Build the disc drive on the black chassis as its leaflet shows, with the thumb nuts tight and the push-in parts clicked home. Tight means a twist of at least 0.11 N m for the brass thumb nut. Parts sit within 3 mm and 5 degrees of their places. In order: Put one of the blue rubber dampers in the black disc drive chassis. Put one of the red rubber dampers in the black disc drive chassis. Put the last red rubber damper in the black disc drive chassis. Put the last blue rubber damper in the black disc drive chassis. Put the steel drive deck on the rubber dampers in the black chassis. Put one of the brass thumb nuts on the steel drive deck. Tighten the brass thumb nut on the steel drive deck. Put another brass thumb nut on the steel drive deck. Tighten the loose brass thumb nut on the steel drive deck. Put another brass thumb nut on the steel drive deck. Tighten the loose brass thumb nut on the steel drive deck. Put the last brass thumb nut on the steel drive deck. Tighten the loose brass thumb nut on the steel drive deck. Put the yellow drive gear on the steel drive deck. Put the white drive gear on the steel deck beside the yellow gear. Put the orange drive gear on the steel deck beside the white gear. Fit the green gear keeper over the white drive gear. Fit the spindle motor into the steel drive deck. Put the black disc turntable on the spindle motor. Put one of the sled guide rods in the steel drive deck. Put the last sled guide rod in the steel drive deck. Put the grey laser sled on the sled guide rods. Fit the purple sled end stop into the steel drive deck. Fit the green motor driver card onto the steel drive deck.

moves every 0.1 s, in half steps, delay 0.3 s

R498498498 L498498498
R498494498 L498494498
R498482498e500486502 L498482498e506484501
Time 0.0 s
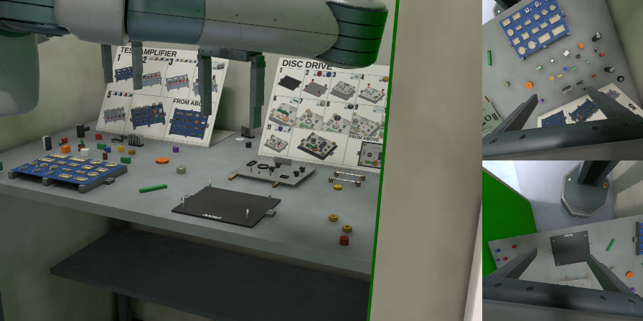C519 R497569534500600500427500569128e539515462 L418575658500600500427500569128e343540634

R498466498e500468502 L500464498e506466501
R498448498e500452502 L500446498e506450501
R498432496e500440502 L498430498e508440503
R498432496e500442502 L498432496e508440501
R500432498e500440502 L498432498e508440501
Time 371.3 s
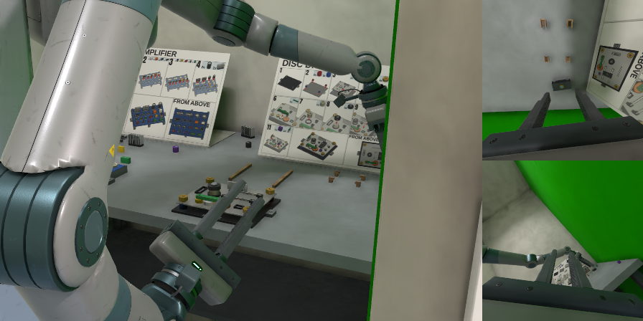C519 R506579463554454570572569490030e458547361 L598614584533594490529500596064e495525597

hold
hold
hold
L496498500500500500460
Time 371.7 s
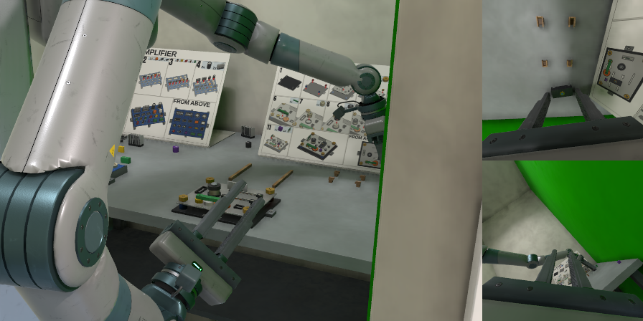C519 R506579463554454570572569490030e458547361 L598621584533594491529500596064e496527593

L496498500500500500460
L496498500500500500460
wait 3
L498496502498500498490
L498496502498500498490
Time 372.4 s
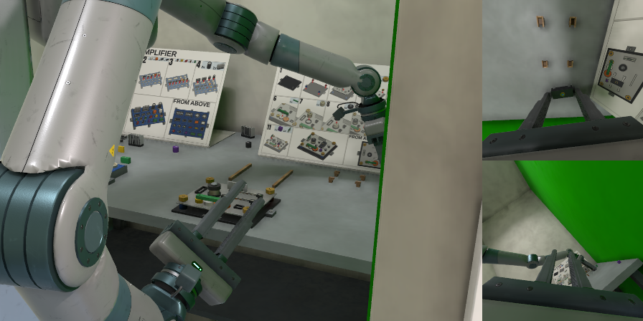C519 R506579463554454570572569490030e458547361 L598621584533594491528500596052e496528593

L498496502500500500490
L498498500500500500500
hold
hold
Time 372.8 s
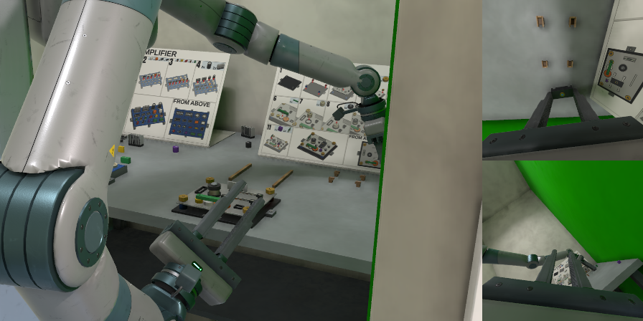C519 R506579463554454570572569490030e458547361 L598621584533594490528500596051e496528593

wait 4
L496488500
L496478500
L496462502e498480526
L494450501
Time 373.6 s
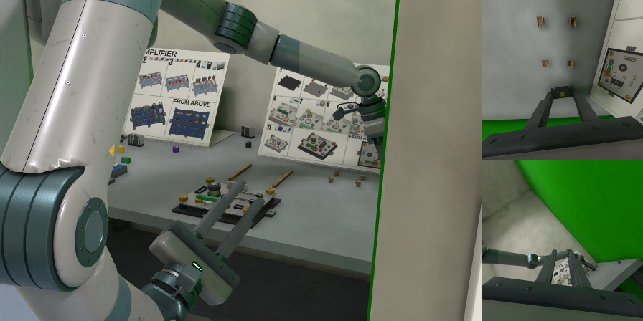C519 R506579463554454570572569490030e458547361 L598621584533594490528500596051e496528593

L484440497
L471436489
L446440479500502500500
L417450466500504500500
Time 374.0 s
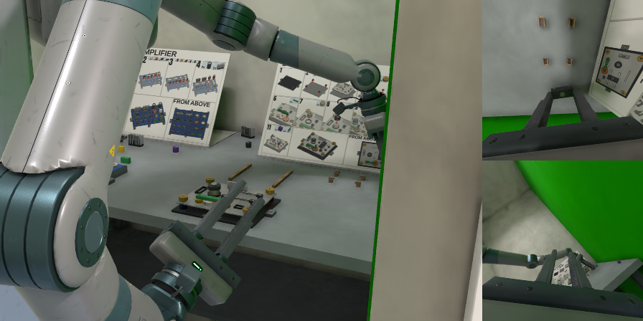C519 R506579463554454570572569490030e458547361 L598617584533594491528500596051e495526597

L390466452498506500500
L368480444498508502500e417506577
L355492437498508502500e414512569
L351498435498508502500e416514559
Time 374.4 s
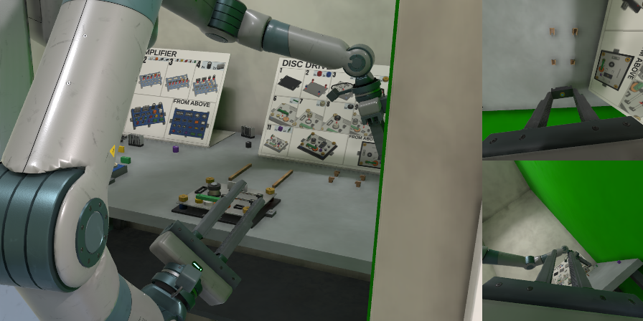C519 R506579463554454570572569490030e458547360 L590607581533594491529499596051e486523610

L349500432498508502500e415518551
L349500432498508502500e420520541
L347500432498508502500e423522535
L347500432500508502500e425522529
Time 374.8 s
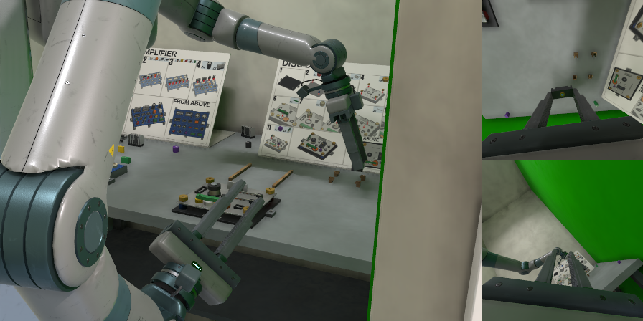C519 R506579463554454570572569490030e458547360 L571605573533594490532499595051e475524619

L347500434500508502500
L347502434500508502500
L351502435498508502500
L355502435498508500500
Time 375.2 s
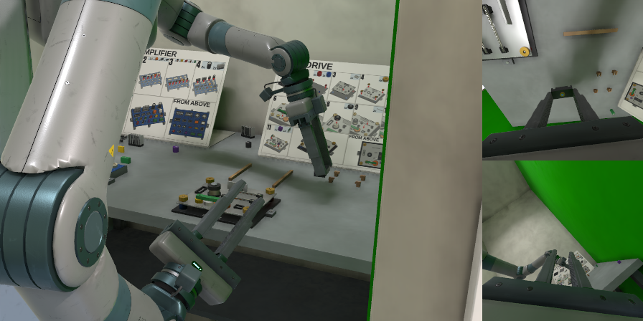C519 R506579463554454570572569490030e458547361 L548605562533594488536499593051e463528625

L369506442e442530503
L386510450500506500500
L417514462
L444516473
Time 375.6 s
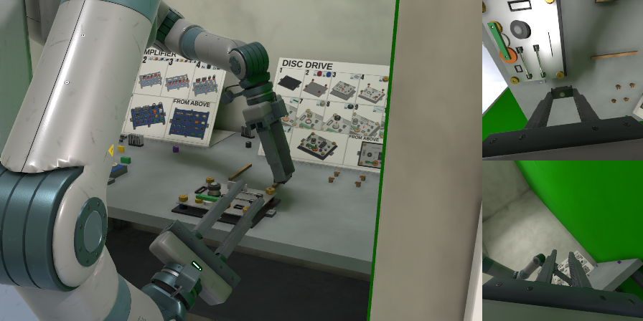C519 R506579463554454570572569490030e458547361 L525605552532594487540500592051e451532627

L469516485500502502500
L484514495
L492508497
hold
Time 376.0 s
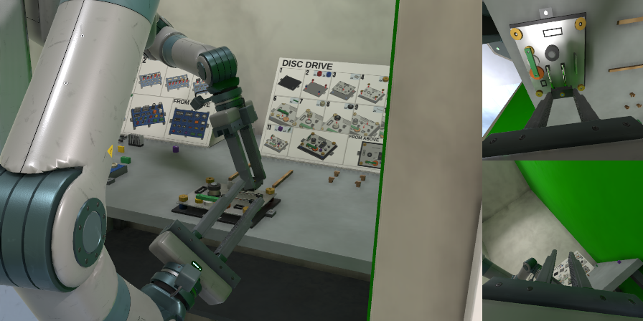C519 R506579463554454570572569490030e458547361 L509608545532594486542500591051e444537626

hold
hold
hold
hold
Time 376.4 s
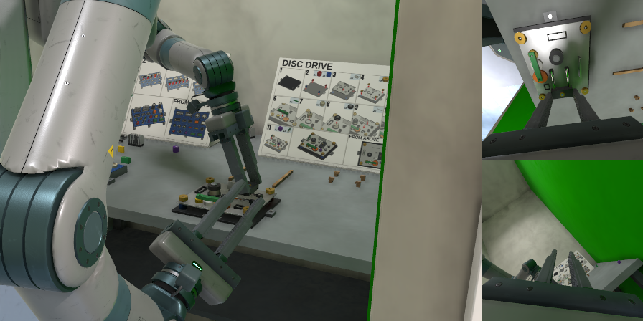C519 R506579463554454570572569490030e458547361 L508609544531594485543500590051e443538626

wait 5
L496500502
L492500503
L488500505
L485500507500500498500
L483500507
L485502507
L490504505
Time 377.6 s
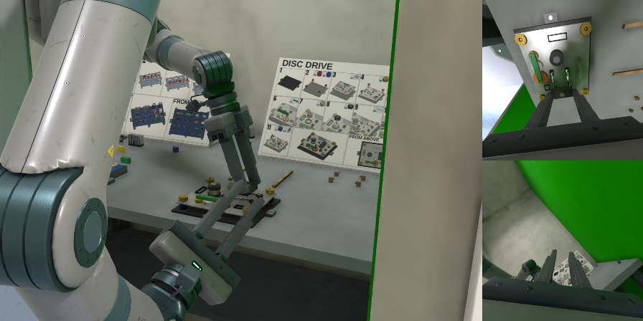C519 R506579463554454570572569490030e458547361 L507609545531594485543500590051e442538627

L492506503
L494508501
L496510500
L498512500
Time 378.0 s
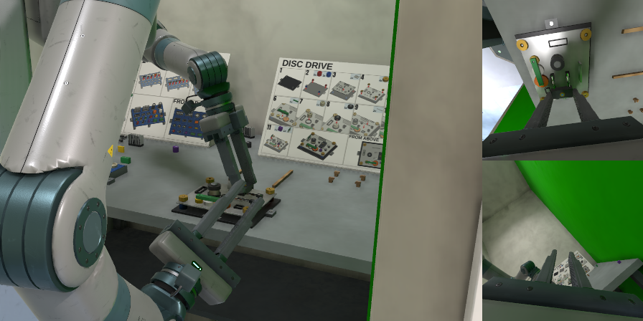C519 R506579463554454570572569490030e458547361 L505610546531594485543500590051e440537627

L498514500
L498514500
L498512500
L498508500
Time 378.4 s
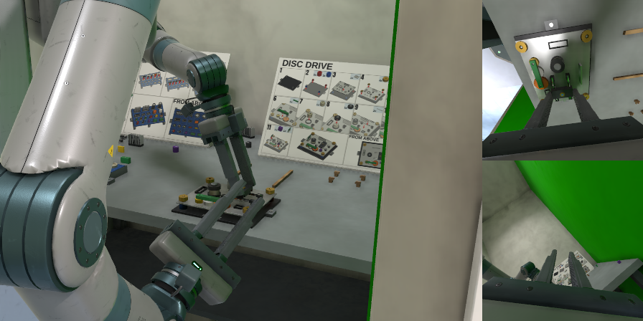C519 R506579463554454570572569490030e458547361 L505612546531594485543500590051e439538627

hold
hold
hold
hold
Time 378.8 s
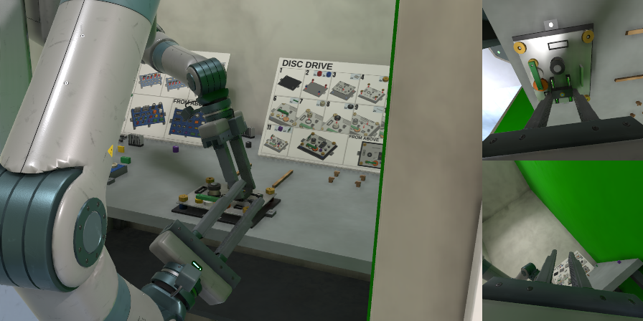C519 R506579463554454570572569490030e458547361 L505613546531594486543500590051e439539627

L498502500
L498500500500500500514
L498500500500500500507
L500496500
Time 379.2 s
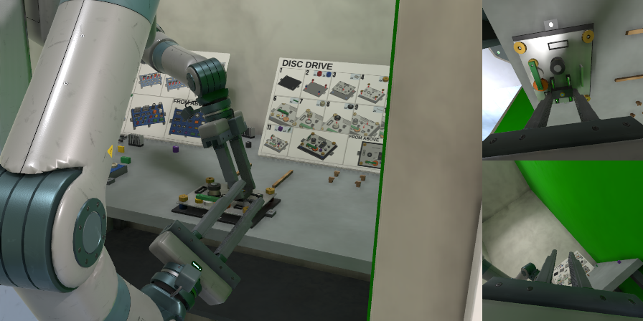C519 R506579463554454570572569490030e458547361 L505613546531594486543500590051e439539627

L500488500
L498480500
L498470500
L500460498
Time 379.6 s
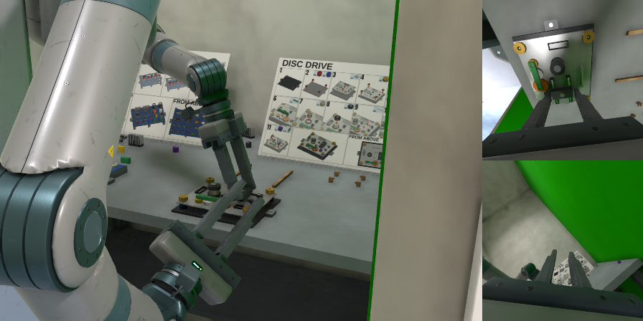C519 R506579463554454570572569490030e458547361 L505613546531594485543500590058e439539627

L511452493
L523450486500500500463
L549456472500498500500e566492484
L576466461
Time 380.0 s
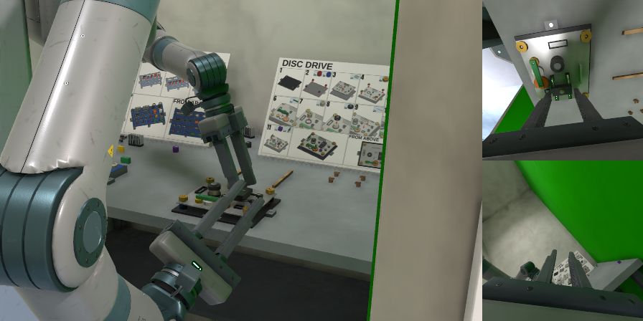C519 R506579463554454570572569490030e458547361 L505610546532594486543500590058e439537627

L603480447500496500500
L622490439500496500500
L631496431500494500500
L637496430500494500500
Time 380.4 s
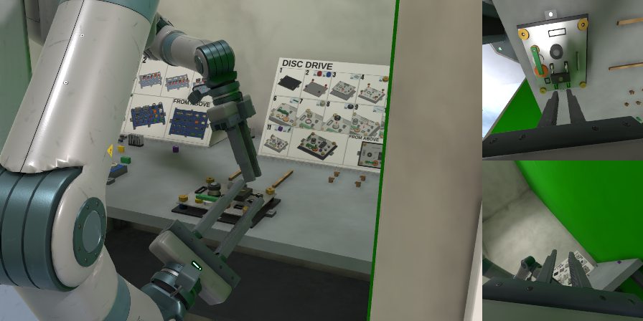C519 R506579463554454570572569490030e458547361 L513602542532594486542500591021e452536624

L637496428500494500500e618500412
L639496430500494500500
L639496430
L639496430500494498500
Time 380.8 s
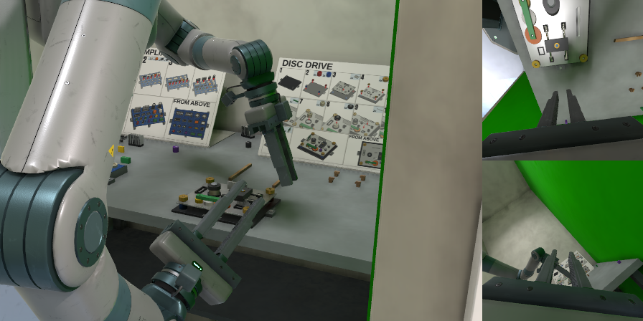C519 R506579463554454570572569490030e458547361 L534602532531594487539500592021e470539611

L639496430
L637498430500494498500
L630500433
L620504438500496498500e574476394
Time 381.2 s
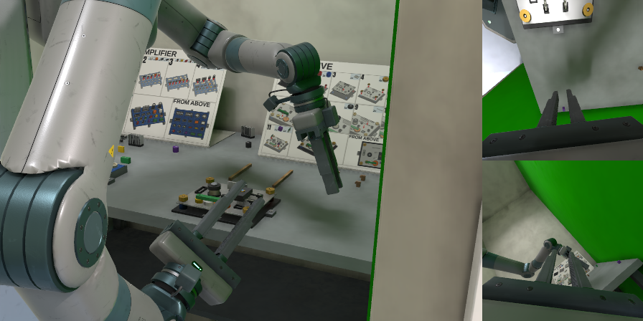C519 R506579463554454570572569490030e458547361 L556602521531594487537500593021e487537596

L599512451500496498500
L575518465
L546526478
L525528488
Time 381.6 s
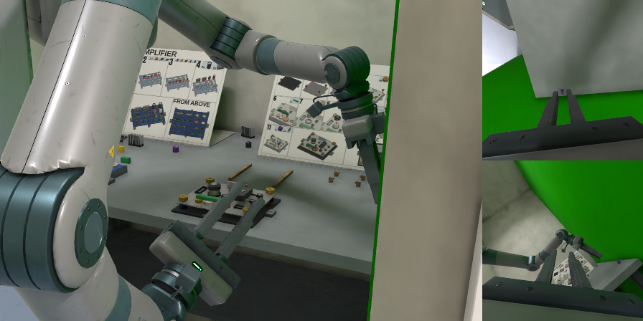C519 R506579463554454570572569490030e458547361 L577603510531594488535500594021e499534579

L508526497
L502518498
L498510502
L498504502
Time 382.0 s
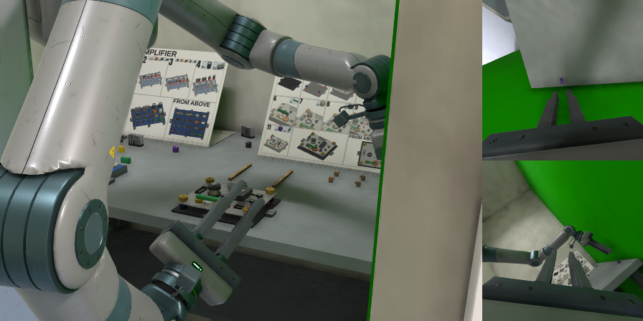C519 R506579463554454570572569490030e458547361 L585606506531594489533500594021e502533572

hold
hold
hold
hold
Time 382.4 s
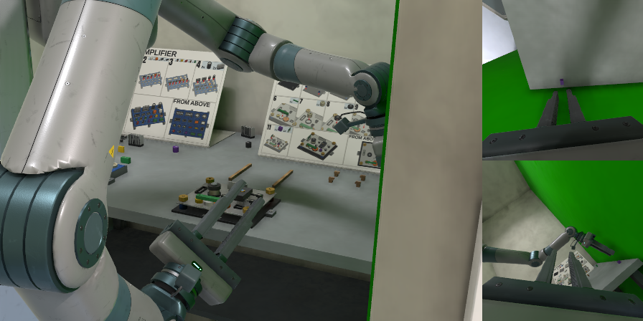C519 R506579463554454570572569490030e458547361 L585609506532594489534500594021e502534571

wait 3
L498502500
L498508500
L498524500500502500500
L498538502498504500500
L498552502
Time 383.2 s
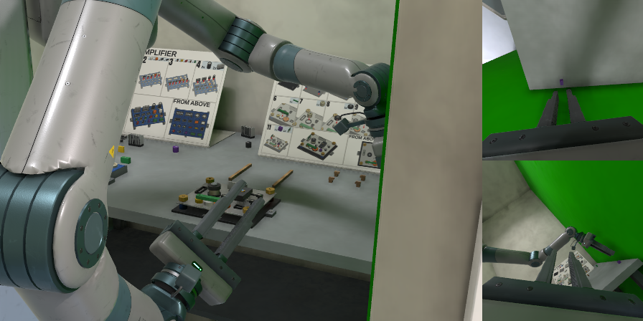C519 R506579463554454570572569490030e458547361 L586609506532594489534500594021e502535571

L496554502
L496544500
L498530500
hold
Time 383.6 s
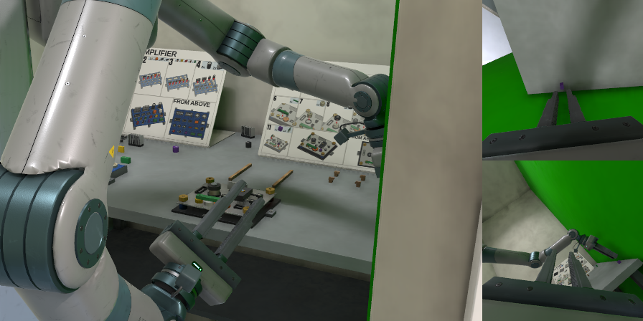C519 R506579463554454570572569490030e458547361 L586616506532594488535501594021e500538569

hold
hold
hold
L498498500500500500479
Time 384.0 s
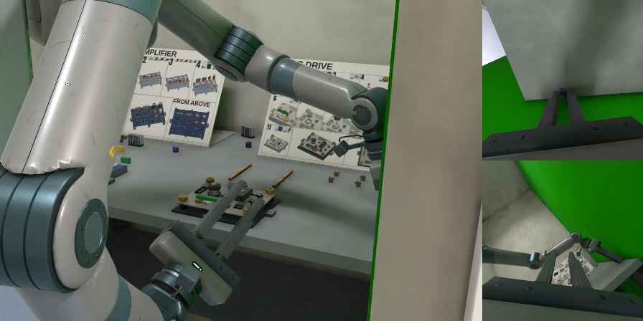C519 R506579463554454570572569490030e458547361 L586621506532594487535501594021e500539567

hold
hold
hold
hold
hold
